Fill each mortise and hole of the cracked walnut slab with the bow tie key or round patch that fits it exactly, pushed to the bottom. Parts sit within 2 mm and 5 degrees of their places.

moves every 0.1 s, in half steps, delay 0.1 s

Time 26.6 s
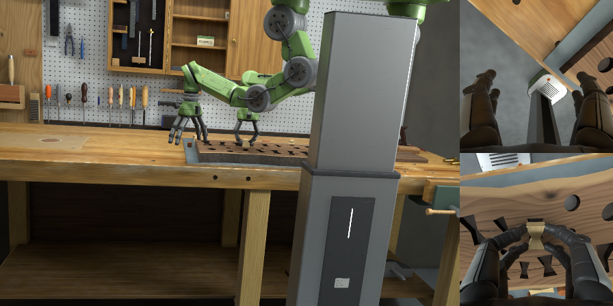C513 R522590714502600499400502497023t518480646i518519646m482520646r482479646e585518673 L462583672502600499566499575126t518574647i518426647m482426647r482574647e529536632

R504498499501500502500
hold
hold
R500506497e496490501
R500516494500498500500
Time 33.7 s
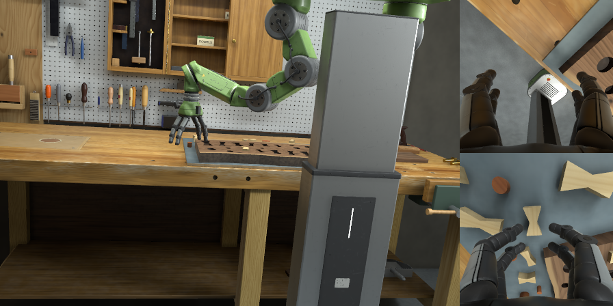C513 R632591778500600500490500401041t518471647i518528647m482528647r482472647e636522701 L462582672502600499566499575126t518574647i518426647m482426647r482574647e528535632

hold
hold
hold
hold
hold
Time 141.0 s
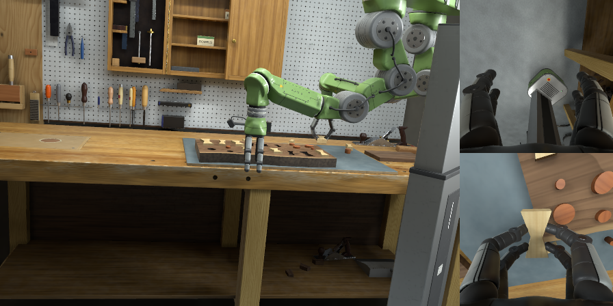C513 R609587756502600502400502505023t518481646i518520646m482521646r482479646e661525701 L521582594502600501501499600126t518574647i518426647m482426647r482574647e597535607

R442500383497470500500e502506462
R440502383497470500500
R442504389498472501500
R449506404497474503500
R459508422496478501500
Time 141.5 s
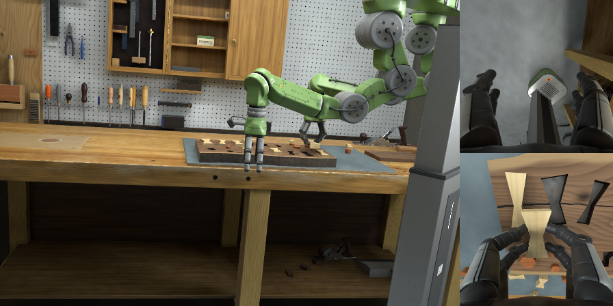C513 R594588727502600502402502479023t518481646i518520646m482521646r482479646e661526692 L520582594502600501501499600126t518574647i518426647m482426647r482574647e597535607

R472510445497486500500
R484508469498492501500
R495506485t501506498i500491497m500489497r500510497
Ri500492498m500491497r500509497
hold
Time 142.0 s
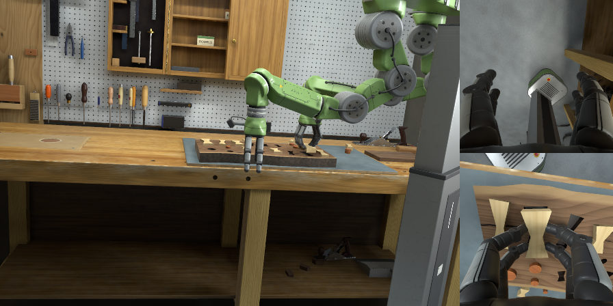C513 R589590719502600502404502471024t519481646i518520646m482521646r482479646e659527691 L520583594502600501501499600126t518574647i518426647m482426647r482574647e597535607

Rt500506498
R503500500m500490497e500490500
R503508500
R503516500
R503518500500498500500
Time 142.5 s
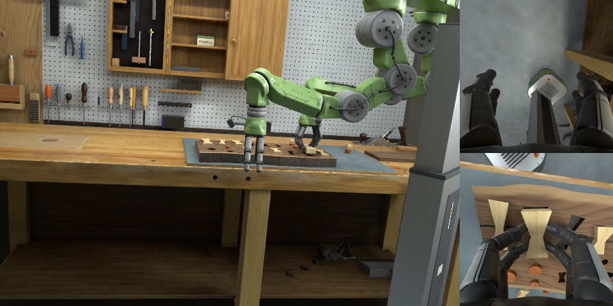C513 R589591719502600501404502472024t518481646i518521646m482522646r482479646e659525691 L520582594502600501501499600126t518574647i518426647m482426647r482574647e597534607

R503514500
R504512499
R503508500
hold
R503502500
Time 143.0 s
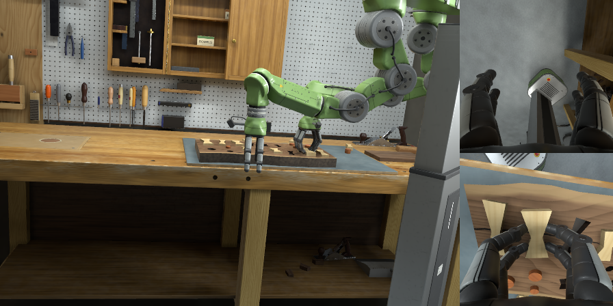C513 R589595719502600501404502471024t518481646i518521646m482522646r482479646e659527691 L521582594502600501501499600126t518574647i518426647m482426647r482574647e597535607

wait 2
Rt500504499i500494499m500493499r500506499
R503500500t500501500i500499500m500498500r500501500
Rt500499500i500501500m500501500r500499500
R503502500t500499500i500502500m500502500r500499500
Rt500498500i500502500m500502500r500499500
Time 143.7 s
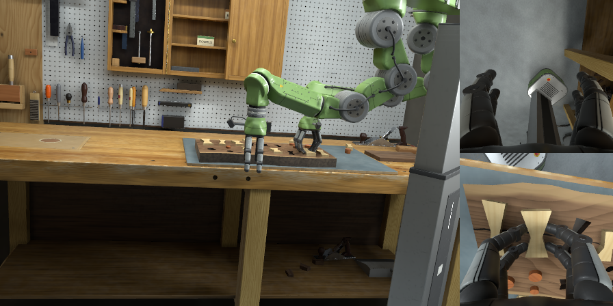C513 R589595719501600501404502471026t518480647i518522647m482522647r482477647e659527691 L521582594502600501501499600126t518574647i518426647m482426647r482574647e597535607

Rt500498500i500503500m500503500r500498500
Rt500494500i500507500m500507500r500494500
Rt500494500i500508500m500508500r500493500
Ri500508500m500508500r500493500
R503500500r500495500
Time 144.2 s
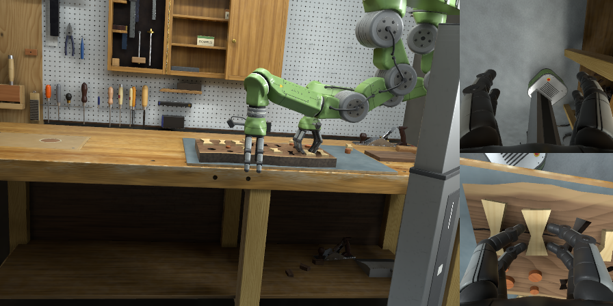C513 R589595719501600501404502471037t518474647i518526646m482527646r482473647e659527691 L520583594502600501501499600126t518574647i518426647m482426647r482574647e597535607

R503492500i500504501
R503484500r500499500
R502478499i500498500m500498500r500502500
R503474500t500503500
R509474508500502500500t500504500i500495500m500495500r500505500
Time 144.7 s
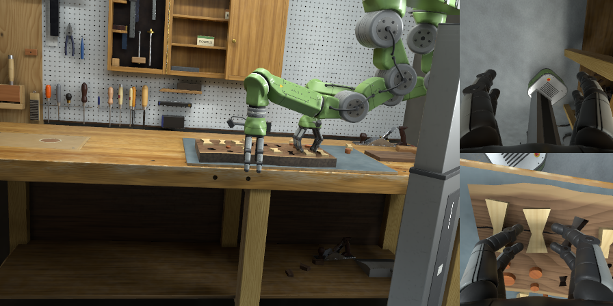C513 R589592719501600501404502471043t518472647i518531647m482531646r482469647e659526691 L520583594502600501501499600126t518574647i518426647m482426647r482574647e597535607

R517476520i500495500r500505500
R532482538500504500500i500495500m500495500r500505500
R545486559500508500500t500501500i500499500m500499500r500501500
R562494579500510500500t500505499i500494499m500494499r500506499
R571494595500512500500t500499500i500499500m500498500r500501500
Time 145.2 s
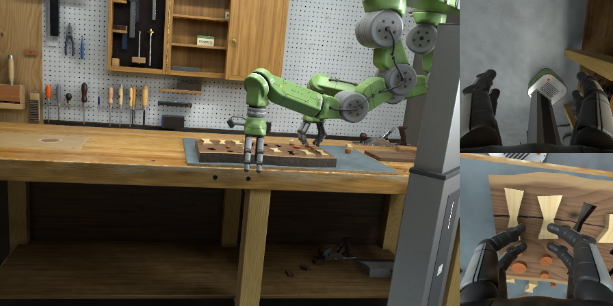C513 R597587729501600501403501475033t518477647i518526647m482526646r482475647e664525692 L520583594502600501501499600126t518574647i518426647m482426647r482574647e597535607

R576498601502514499500t500498500i500499500
R577500602502514499500
R576500601502512499500
R576500601502512499500
R576500601502514499500
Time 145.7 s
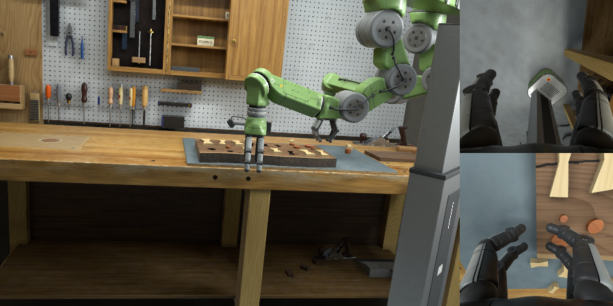C513 R617587756501600500401501487032t518476646i518524646m482524646r482476646e665525699 L521582594502600501501499600126t518574647i518426647m482426647r482574647e597535607

R576498601503514500500
R576498601503512500500
R577498600502512499500
R576498598503512497500
R575500599503514497500
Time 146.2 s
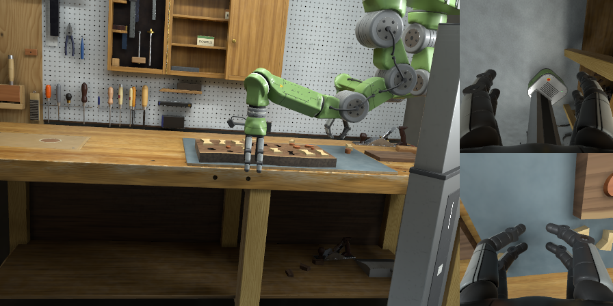C513 R638587783501600500400501499032t518476646i518524646m482524646r482476646e666524715 L521582594502600501501499600126t518574647i518426647m482426647r482574647e597535607

R575504599503514500500
R575506597503512500500
R566510586502510499500
R554514575503510497500
R537516553504508499500
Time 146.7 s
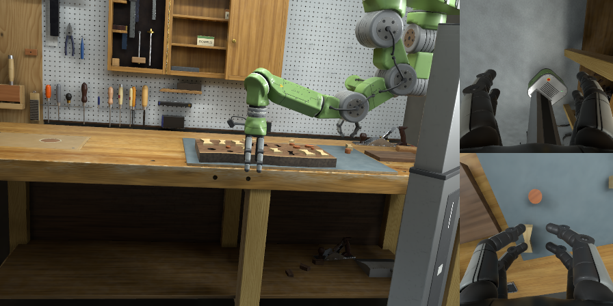C513 R656589806501600499400501509032t518476646i518524646m482524646r482476646e669520732 L521582595502600501501499600126t518574647i518426647m482426647r482574647e597535607

R523514533
R510508512
hold
R500498497
hold
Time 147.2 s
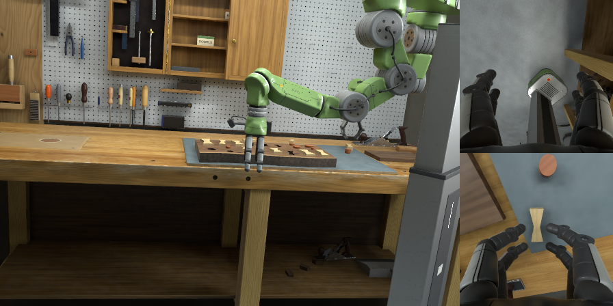C513 R661592814502600501401502513032t518476646i518524646m482524646r482476646e670519740 L521582595502600501501499600126t518574647i518426647m482426647r482574647e597535607

R499502498
R499518498500502500500
R500534497
R500538497
R500534497t500502500i500498500m500498500r500502500
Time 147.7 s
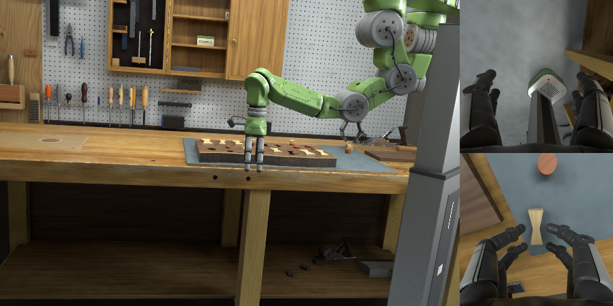C513 R661596814502600500401502514032t518476646i518524646m482524646r482476646e670520740 L521582595502600501501499600126t518574647i518426647m482426647r482574647e597535607

R500526497i500497499m500497499r500503499
R502518499t500506499i500492498m500492498r500509498
R502508499t500504500i500496500m500497500r500504500
R502504499t500508500i500493501m500493501r500507501
Rt500503500i500498501m500498501r500502501
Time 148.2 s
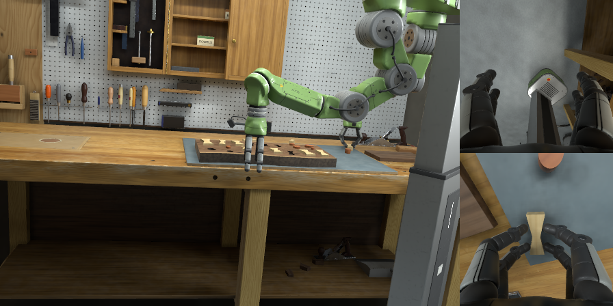C513 R661603814502600500401502514022t518481646i518518645m482519645r482482645e670522741 L521582595502600501501499600126t518574647i518426647m482426647r482574647e597535607

Rt500504501i500496501m500500501r500501501
R500500497t500501500i500497499m500497499r500504499
Rt500505498i500492497m500491497r500509497
R500496497t500508496i500487494m500486495r500514494
R500488497t500509496
R502470499
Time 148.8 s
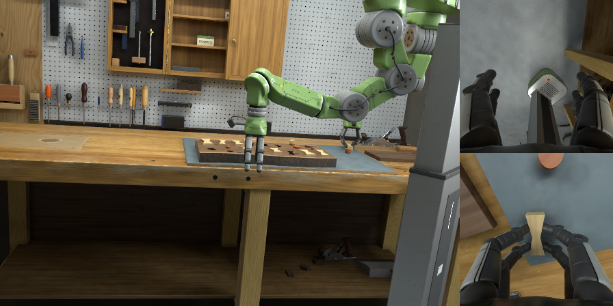C513 R661602814502600501401502514015t518485646i518515646m482517646r482484646e670522741 L521582595502600501501499600126t518574647i518426647m482426647r482574647e597535607

R502452499t500508497
R500440497
R500442497
R500464497
hold
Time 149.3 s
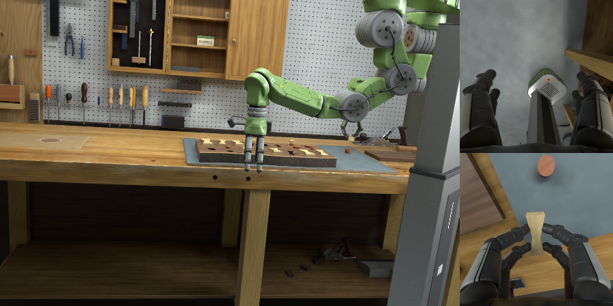C513 R661590814502600501401502514014t518485646i518515646m482517646r482484646e670519739 L521582594502600501501499600126t518574647i518426647m482426647r482574647e597535607

hold
hold
R502498499
hold
R500496497
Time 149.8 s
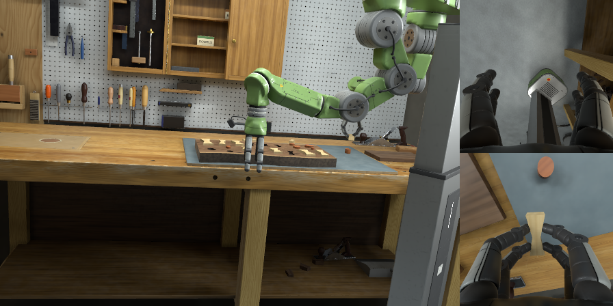C513 R661590814502600501401502514014t518485646i518515646m482517646r482484646e670518739 L521582595502600501501499600126t518574647i518426647m482426647r482574647e597535607

R499496496
hold
hold
hold
R489490483
R473484465
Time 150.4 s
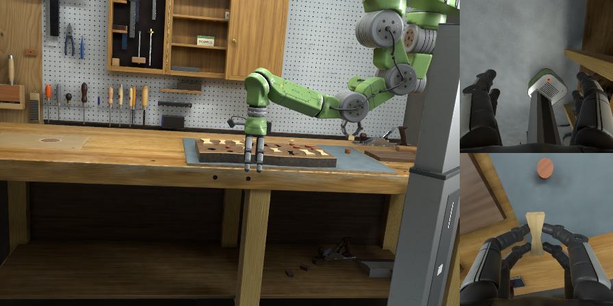C513 R661590814502600501401502514014t518485646i518515646m482517646r482484646e670518739 L521582595502600501501499600126t518574647i518426647m482426647r482574647e597535607

R458486444
R443490430500498500500
R430496418
R423500413498498501500
R420502410
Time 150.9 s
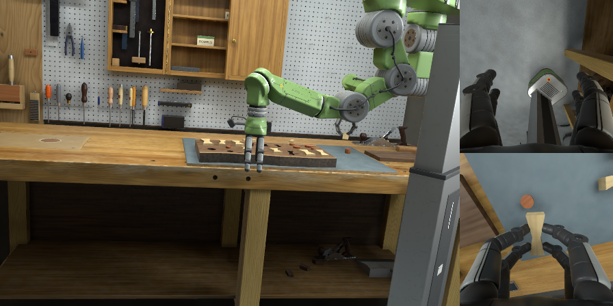C513 R645587796502600502401502513014t518485646i518515646m482517646r482484646e666522721 L521582594502600501501499600126t518574647i518426647m482426647r482574647e597535607

R422500409497498500500
R423498410497496500500
R422498409
R422500409498498501500
R422500409498498501500
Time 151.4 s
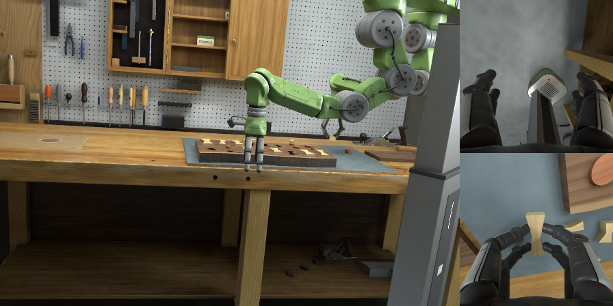C513 R624587773502600502401502511014t518485646i518515646m482517646r482484646e663522706 L521582594502600501501499600126t518574647i518426647m482426647r482574647e597535607

R421500407498498501500
R420502410
R420502410498498501500
R422500412
R422498412498498501500
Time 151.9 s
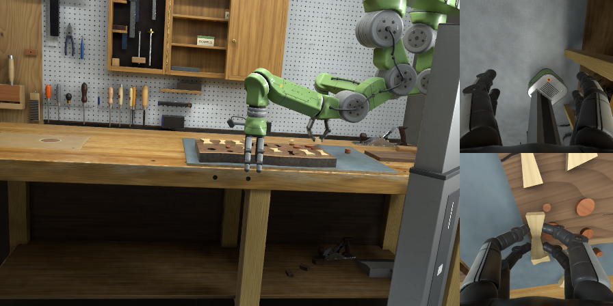C513 R604587751502600502400502509014t518485646i518515646m482517646r482484646e660521700 L521582594502600501501499600126t518574647i518426647m482426647r482574647e597535607

R422498412498496501500
R422502409
R425504412497498503500
R431506422497498503500
R444506437498498501500
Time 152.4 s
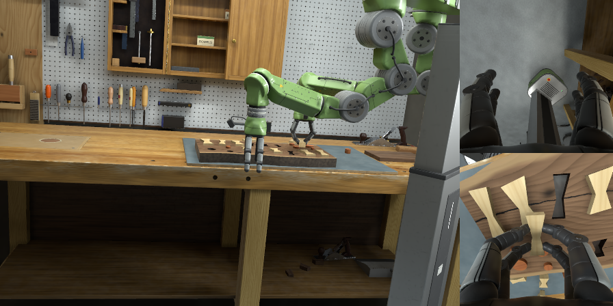C513 R582587727502600502400502507014t518485646i518515646m482517646r482484646e651520696 L520582594502600501501499600126t518574647i518426647m482426647r482574647e597535607

R462508456
R478508471
R491504487
hold
R503498500
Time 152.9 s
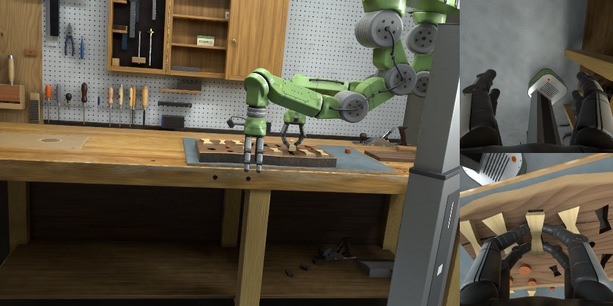C513 R572590716502600501400502506014t518485646i518515646m482517646r482484646e644519694 L520583594502600501501499600126t518574647i518426647m482426647r482574647e597535607

hold
hold
hold
R501500502
R503500503
hold
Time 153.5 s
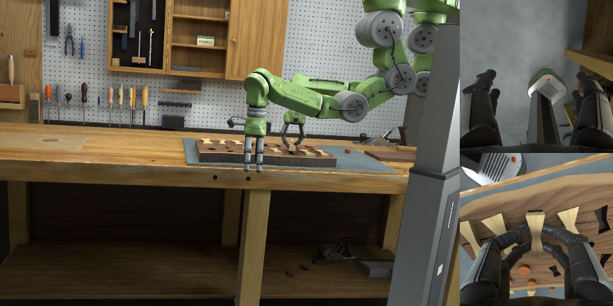C513 R571590716502600501400502506014t518485646i518515646m482517646r482484646e644519694 L520583594502600501501499600126t518574647i518426647m482426647r482574647e597535607

hold
Ri500489496m500487495r500512496
hold
R503504500
R502514499
R502518499
